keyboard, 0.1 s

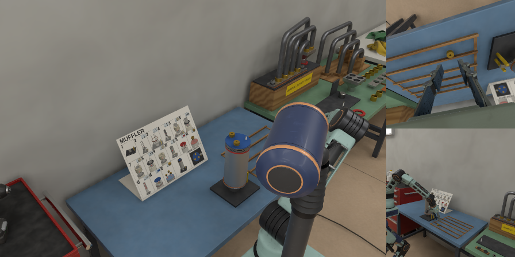R 417 1049 1265, -28 91 31, -73 1 -68, 42. Base. Camera 1144, 0 57 82, 100 0 0

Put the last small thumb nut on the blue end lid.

> a2 f14 w1
